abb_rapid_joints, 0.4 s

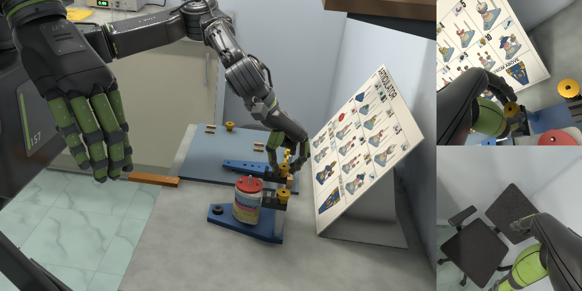R joints 148 61 -95 113 -84 114 -105, 357 -310 379, 0 0 -100, 86 -51 0, 96, tips 15 -12 123, 21 106 124, 4 106 125, -13 107 122, -28 104 102. L joints 108 31 -107 96 67 -75 85, 571 134 124, 0 0 -100, -96 -27 0, 20, tips 23 -29 124, 23 -63 125, 5 -64 124, -10 -40 57, -21 -40 52. Torso joints 381. Base. Camera 583 -726 645, -16 85 -49, 97 22 7
T_ROB_R: MoveAbsJ [147.9,60.9,-95.0,113.1,-83.9,114.4,-105.2], vmax, fine, tool0;
T_ROB_R: g_MoveTo 96.0;
T_ROB_R: Set_thumb [15.0,-12.0,123.1];
T_ROB_R: Set_index [21.1,105.7,124.2];
T_ROB_R: Set_middle [4.0,106.2,125.3];
T_ROB_R: Set_ring [-12.5,106.7,121.6];
T_ROB_R: Set_little [-28.1,104.4,102.2];
T_ROB_L: MoveAbsJ [107.7,31.4,-106.7,96.1,67.1,-75.4,85.0], vmax, fine, tool0;
T_ROB_L: g_MoveTo 19.8;
T_ROB_L: Set_thumb [23.2,-29.0,123.9];
T_ROB_L: Set_index [23.5,-63.2,124.6];
T_ROB_L: Set_middle [5.4,-64.4,124.5];
T_ROB_L: Set_ring [-10.1,-40.4,57.4];
T_ROB_L: Set_little [-21.4,-40.4,52.1];
Set_torso [380.6];
Set_base [0.0,0.0,0.0];

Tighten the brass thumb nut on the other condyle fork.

T_ROB_R: MoveAbsJ [147.8,60.6,-95.0,112.9,-83.9,114.5,-105.1], vmax, fine, tool0;
T_ROB_L: MoveAbsJ [104.9,41.5,-104.0,94.5,81.9,-51.9,31.4], vmax, fine, tool0;
T_ROB_L: g_MoveTo 1.8;
T_ROB_L: Set_thumb [16.7,-41.8,120.7];
T_ROB_L: Set_index [22.3,-56.8,123.4];
T_ROB_L: Set_middle [6.4,-58.4,122.5];
T_ROB_L: Set_ring [-10.1,-42.6,56.1];
T_ROB_L: Set_little [-21.3,-41.3,51.2];
Set_base [-0.1,0.1,0.0];
